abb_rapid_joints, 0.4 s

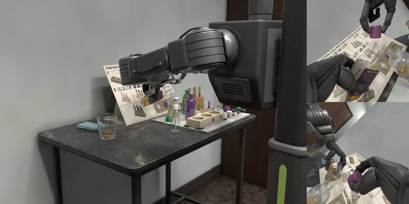R joints 64 45 -59 59 142 -52 -79, 666 -222 189, 32 56 -77, 38 66 64, 27, tips 14 20 104, 20 59 105, 6 60 105, -8 36 47, -18 35 43. L joints 76 7 -92 73 15 -52 80, 666 -96 128, 43 -14 -89, -87 22 -45, 38, tips 15 -11 105, 18 -63 106, 3 -61 106, -11 -59 102, -23 -56 92. Torso joints 652. Base. Camera -483 828 397, 76 -62 -20, -63 -78 -1
T_ROB_R: MoveAbsJ [64.2,44.9,-59.3,59.0,141.7,-52.2,-79.2], vmax, fine, tool0;
T_ROB_R: g_MoveTo 26.5;
T_ROB_R: Set_thumb [13.8,20.5,104.0];
T_ROB_R: Set_index [20.2,58.8,105.3];
T_ROB_R: Set_middle [6.0,60.3,105.0];
T_ROB_R: Set_ring [-8.3,35.9,47.1];
T_ROB_R: Set_little [-17.9,34.8,42.6];
T_ROB_L: MoveAbsJ [76.2,6.9,-92.2,73.2,15.1,-52.4,80.5], vmax, fine, tool0;
T_ROB_L: g_MoveTo 38.4;
T_ROB_L: Set_thumb [14.9,-11.1,105.4];
T_ROB_L: Set_index [17.9,-62.8,105.8];
T_ROB_L: Set_middle [2.8,-61.2,105.9];
T_ROB_L: Set_ring [-10.6,-59.5,102.1];
T_ROB_L: Set_little [-23.0,-55.7,92.0];
Set_torso [651.7];
Set_base [0.0,0.0,0.0];

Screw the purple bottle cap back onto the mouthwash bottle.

T_ROB_R: MoveAbsJ [65.6,45.9,-58.7,57.1,141.8,-55.3,-78.9], vmax, fine, tool0;
T_ROB_R: g_MoveTo 11.4;
T_ROB_R: Set_thumb [14.7,32.6,101.0];
T_ROB_R: Set_index [19.4,52.9,104.1];
T_ROB_R: Set_middle [5.7,53.5,103.0];
T_ROB_R: Set_ring [-8.5,35.3,46.7];
T_ROB_R: Set_little [-17.4,34.1,43.2];
T_ROB_L: MoveAbsJ [77.4,8.4,-90.3,75.0,17.7,-52.2,80.0], vmax, fine, tool0;
T_ROB_L: g_MoveTo 23.2;
T_ROB_L: Set_thumb [14.9,-40.0,98.4];
T_ROB_L: Set_index [17.6,-48.7,102.8];
T_ROB_L: Set_middle [3.1,-53.3,103.8];
T_ROB_L: Set_ring [-9.9,-57.1,102.0];
T_ROB_L: Set_little [-23.4,-54.8,91.7];
Set_base [0.0,0.1,0.0];
